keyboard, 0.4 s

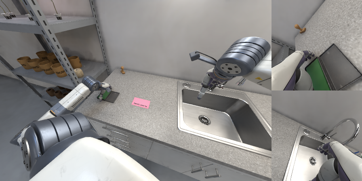R 317 292 315, 0 100 0, 62 0 78, 96, tips 15 -12 123, 21 106 124, 4 106 125, -13 107 122, -28 104 102. L -239 523 510, -15 99 5, -32 0 -95, 96, tips 15 26 115, 21 -119 116, 4 -119 117, -13 -120 113, -28 -116 93. Base. Camera 537, 0 69 73, 100 0 0

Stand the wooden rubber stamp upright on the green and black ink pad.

L> d7 r59 w17 i2 q1 j1 x1 thumb 0 -13 7 index 0 22 9 middle 0 19 7 ring 0 18 8 little 0 20 13
